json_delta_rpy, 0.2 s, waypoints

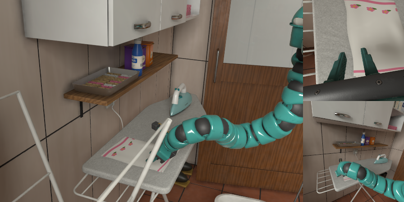R 615 3 944, 64 -24 -73, 0 -95 31, 32. Camera 272 985 1567, 32 -88 -35, -94 -35 4

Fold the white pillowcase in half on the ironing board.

{"arm": {"position": {"x": 7.0, "y": 17.7, "z": 36.0}, "rotation": {"roll": 3.8, "pitch": -6.7, "yaw": 1.4}, "grip": 0.35}}
